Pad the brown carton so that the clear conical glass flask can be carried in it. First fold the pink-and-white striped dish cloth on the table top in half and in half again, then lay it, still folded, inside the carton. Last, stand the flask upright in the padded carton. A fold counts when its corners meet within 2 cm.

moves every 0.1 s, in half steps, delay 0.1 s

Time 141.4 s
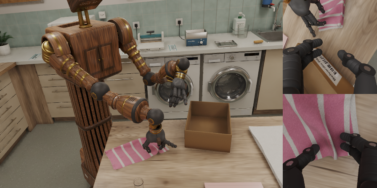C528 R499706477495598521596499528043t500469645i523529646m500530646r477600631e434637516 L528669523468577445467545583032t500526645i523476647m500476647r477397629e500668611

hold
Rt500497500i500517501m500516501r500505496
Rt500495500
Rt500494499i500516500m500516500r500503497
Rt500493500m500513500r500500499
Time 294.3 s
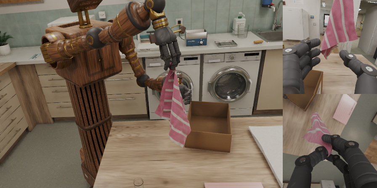C528 R521587458520595476542470414000t500494644i523494644m500509650r477493644e443567513 L536651505488487402401500513039t500530645i523472647m500472647r477472647e488677626

hold
hold
hold
hold
hold
hold
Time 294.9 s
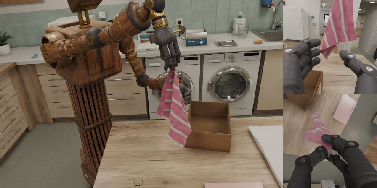C528 R521587458520595476542470414000t500494644i523494644m500509650r477493644e443567513 L536651505488487402401500513039t500530645i523472647m500472647r477472647e488677626

hold
hold
R499498502501502498500 L498500499
R499500502502508497500 L494500499
R498502499504514498500 L489498498
R498500499504516498500 L488498497
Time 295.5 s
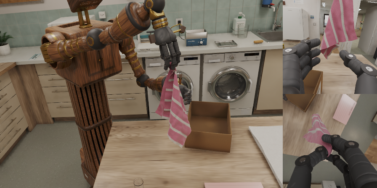C528 R521587458521595477539470413000t500494644i523494644m500509650r477493644e443569512 L535651505487486402401500513039t500530645i523472647m500472647r477472647e488677626

R498498503502516497500 L485498498
R498502503503516495500 L485498498
R499502502503516495500 L485498498
R498500499504516498500 L485498498
R499500502504516498500 L485498498
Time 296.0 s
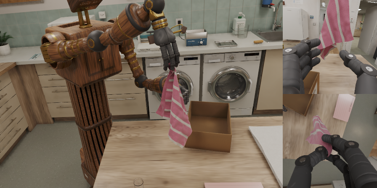C528 R521587458521595476524472407000t500495644i523494644m500509650r477493644e443571512 L531651504488486402401500512039t500530645i523472647m500472647r477472647e484678625

R499500502503516495500 L485498498
R499502502503516495500 L485498498
R497502501505516496500 L486498496
R499500502504516498500 L486500496
R499500502502516497500 L485500498
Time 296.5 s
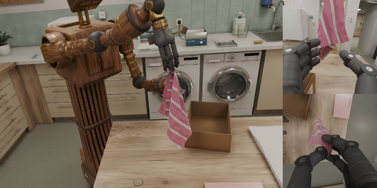C528 R520588459520595477507475403000t500495644i523494644m500509650r477493644e444572512 L527651503488487402401500512039t500530645i523472647m500472647r477472647e480679624

R498500503503516495500 L485498498
R497502501505516496500 L487498499
R498502499504516498500 L486498496
R499500502502516497500 L486498496
R499500502503516495500 L485498498
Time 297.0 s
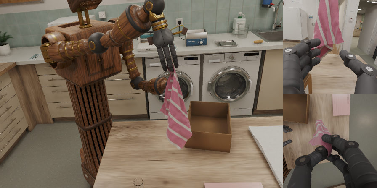C528 R520588459520595477491478403000t500495644i523494644m500509650r477493644e444574512 L523651502488486402401500512039t500530645i523472647m500472647r477472647e476679623

R499502502503516495500 L487498499
R499500502503516495500 L488498497
R499500502505516496500 L489498498
R497500501504516498500 L491500499
R497500501501510498500
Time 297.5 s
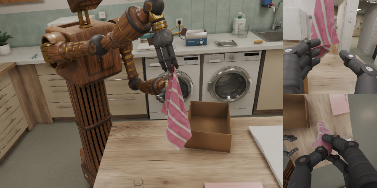C528 R520589459521595477476482405000t500495644i523494644m500509650r477493644e444575512 L520650502488486402401500512039t500530645i523472647m500472647r477472647e473680622

hold
hold
hold
hold
hold
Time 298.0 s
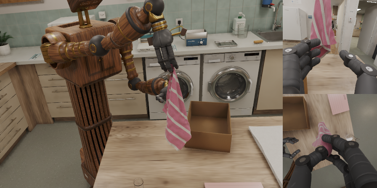C528 R520589459520595476472483406000t500495644i523494644m500509650r477493644e444576512 L520651502488487402401500513039t500530645i523472647m500472647r477472647e473680622

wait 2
R500500500501506498500 L501498498
R500500500504512498500 L502496497
R499498502504514498500 L503496495502498501500
R499498502502514497500 L505496496
R499498502502514497500 L505496496
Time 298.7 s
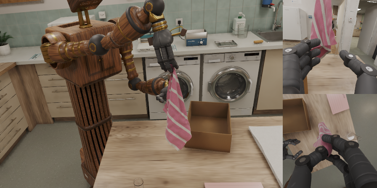C528 R520589459520595477464485408000t500495644i523494644m500509650r477493644e444576512 L520650501488487402401500512039t500530645i523472647m500472647r477472647e473680621

R500498500502514497500 L505496496
R500498500502512497500 L504494493
R499500502505512496500 L504496493501498498500
R497500501505514496500 L503496495
R498500499502514497500 L503496495502498501500
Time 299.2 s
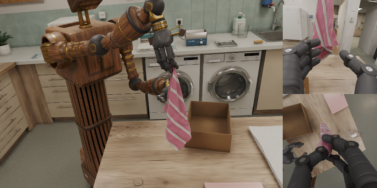C528 R520589459520595477452489413000t500495644i523494644m500509650r477493644e444576512 L522649499489488401401500511039t500530645i523472647m500472647r477472647e474679619

R500498500502514497500 L505496496
R501498503502514497500 L505496496
R499498502502514497500 L505496496
R500500500504514498500 L503496495
R498500499504514498500 L503496495503498499500
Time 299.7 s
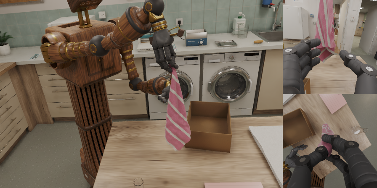C528 R520589459520595476440493421000t500495644i523494644m500509650r477493644e444575512 L523649498490488401401500510039t500530645i523472647m500472647r477472647e475679618

R497498501502512497500 L503496495
R499498502502512497500 L502496497
R502498501502514497500 L502498497
R500498500504514498500 L504498498
R499500502504512498500
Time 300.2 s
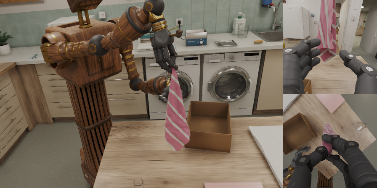C528 R520589459520595476430497429000t500495644i523494644m500509650r477493644e444575512 L524648496491490401400500509039t500530645i523472647m500472647r477472647e476678616

R499498502502508497500 L500498500
hold
hold
hold
hold
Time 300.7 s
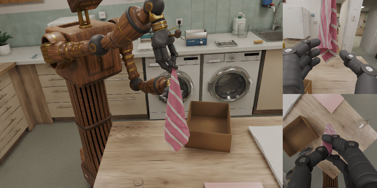C528 R520589459520595477426499432000t500495644i523494644m500509650r477493644e444576512 L524648496491490401400500509039t500530645i523472647m500472647r477472647e476678616

R498500499
hold
hold
hold
hold
hold
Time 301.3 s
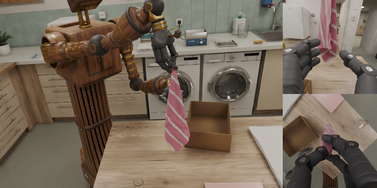C528 R520589459520595477426499432000t500495644i523494644m500509650r477493644e444576512 L524648496491490401400500509039t500530645i523472647m500472647r477472647e476678616

hold
hold
hold
L498498487t500498500i500502500m500503500r500502500
L497498473t500496499m500502499
L496500467501500498500t500487496i500507498m500507498r500507498
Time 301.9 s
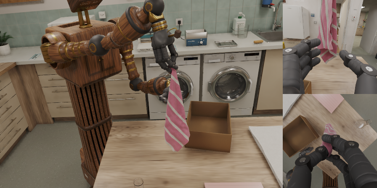C528 R520589459520595477426499432000t500495644i523494644m500509650r477493644e444576512 L524648494491489401400500509038t500529645i523473647m500474647r477473647e476678615

L495502469t500496499i500502499m500503499r500502499
L494498471t500487496i500507498m500508498r500507498
L496498472499500497500t500502502i500500501m500500501r500500501
L497500470t500495499i500503500m500502500r500502500
L497500470t500506502i500498501m500497501r500498501
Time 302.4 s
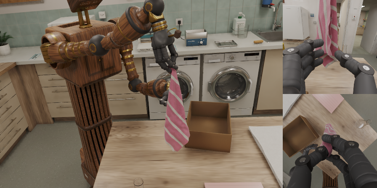C528 R520589459520595477426499432000t500495644i523494644m500509650r477493644e444576512 L523648485490490401400502510023t500520643i523478646m500479646r477478646e475676607

L496500472m500498501r500499501
L495498476501498498500t500505502
L496498486
hold
hold
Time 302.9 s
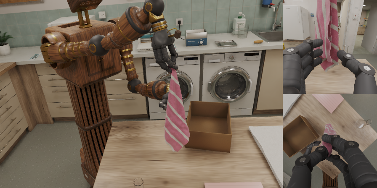C528 R520589459520595477426499432000t500495644i523494644m500509650r477493644e444576512 L522648479491490401400503509030t500525645i523477646m500477647r477477647e474674601

hold
Lt500495500i500504501m500505500r500505500
hold
Lt500494500i500505500m500506500r500505500
R499498502 Lt500495500i500506500m500506500r500505500
Lt500495500i500506500m500506500r500505500
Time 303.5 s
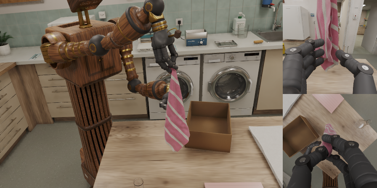C528 R520589459520595477426499432000t500495644i523494644m500509650r477493644e444576512 L522648479491490401400503509021t500521645i523481647m500482647r477481647e474674601

Lt500495500i500506500m500506500r500505500
Lt500495500i500506500m500506500r500505500
Lt500495500i500506500m500506500r500505500
Lt500495500i500506500m500506500r500506500
Lt500495500i500506500m500506500r500506500
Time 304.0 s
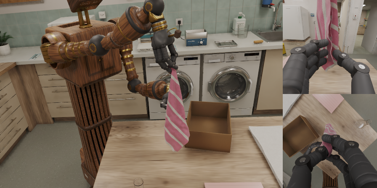C528 R520589459520595477426499432000t500495644i523494644m500509650r477493644e444576512 L522648479491490401400502509005t500513645i523490647m500491647r477489647e474674601

Lt500495500i500506500m500505500r500506500
Lt500494500i500506500m500506500r500506500
Lt500493499i500506499m500507498r500506499
Lt500497498i500502499m500505498r500501499
Lt500491496i500504498m500508496r500503498
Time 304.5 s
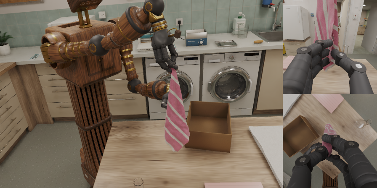C528 R520589459520595477426499432000t500495644i523494644m500509650r477493644e444576512 L522648479491490401400502509000t500511647i523498647m500493649r477497647e474674601

Lt500486494i500505498m500511496r500505498
Lt500483492i500507497m500513495r500507498
Lr500505498
hold
hold
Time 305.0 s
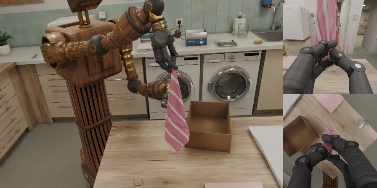C528 R520589459520595477426499432000t500495644i523494644m500509650r477493644e444576512 L522648479491490401400502509000t500507645i523505644m500491649r477504644e474674601

hold
hold
Lt500487494
hold
hold
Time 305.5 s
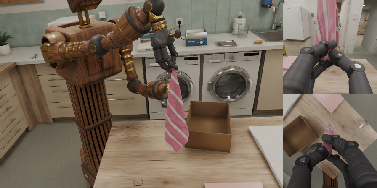C528 R520589459520595477426499432000t500495644i523494644m500509650r477493644e444576512 L522648479491490401400502509000t500506645i523505643m500490650r477504643e474674601

hold
R499500502498498499500 L499498502498502499500
R496502500494492499500 L498498503499502495500
R492504498488484500500 L497496505500502488500
R486506496483474501500 L494494506501502487500
